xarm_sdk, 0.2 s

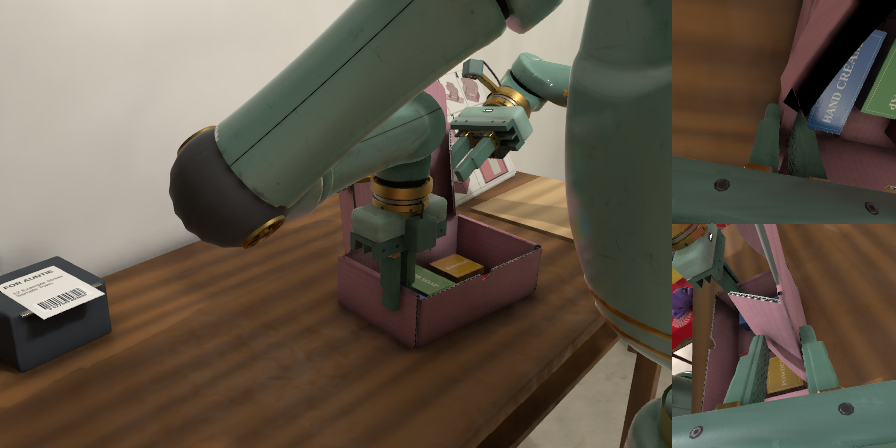R 450 7 146, -23 84 -49, 97 15 -18, 28. L 310 192 56, 1 0 -100, 18 -98 0, 9. Base. Camera -317 619 463, 81 -44 -38, -48 -88 0
right.set_servo_cartesian([449.8, 6.7, 146.4, -159.6, -58.5, 81.4])
right.set_gripper_position(216)
left.set_servo_cartesian([310.5, 191.9, 55.7, -180.0, -0.3, 10.1])
left.set_gripper_position(69)
base.move(0.0, 0.0, 0.0)

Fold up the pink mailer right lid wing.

right.set_servo_cartesian([450.9, 13.1, 146.2, -159.4, -58.5, 81.1])
right.set_gripper_position(193)
left.set_servo_cartesian([310.0, 192.2, 51.5, -180.0, -0.2, 10.1])
left.set_gripper_position(0)
